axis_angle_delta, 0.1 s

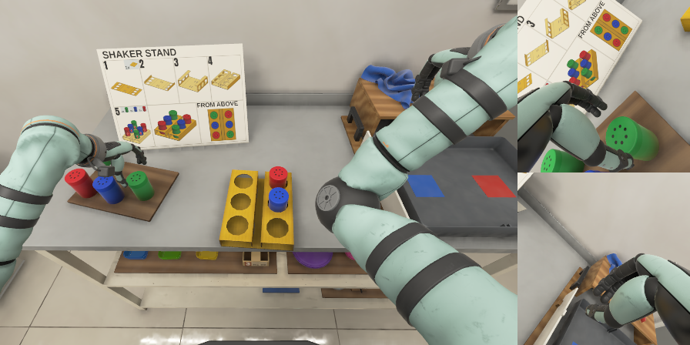R 513 -291 1133, 14 -1 -99, 99 -5 14, 12, tips 13 27 104, 17 52 106, 3 52 105. L 526 310 925, 0 0 -100, -97 23 0, 63, tips 13 -2 104, 17 -78 106, 3 -77 106. Base. Head 0 42. Camera 141 1 1368, 65 0 -76, 0 -100 0

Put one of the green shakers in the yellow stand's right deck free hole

right position: 0.0 0.0 0.0; gripper: 1.3; thumb: 0.0 -0.1 0.0; index: 0.0 0.0 -0.1; middle: 0.0 0.1 0.0
left position: 0.0 0.1 -0.5; gripper: 6.3; thumb: 0.0 0.0 0.0; index: 0.0 -0.1 0.0; middle: 0.0 0.0 0.0
base: 0.0 0.0 0.0
